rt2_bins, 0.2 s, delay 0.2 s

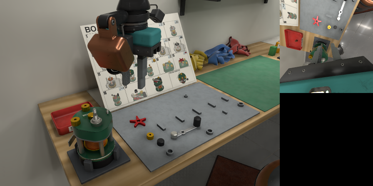R 725 248 191, 0 0 -100, -98 19 0, 29. Camera 579 667 409, 26 -83 -49, -96 -29 -2

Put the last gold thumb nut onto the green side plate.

0 120 121 107 128 129 190 187
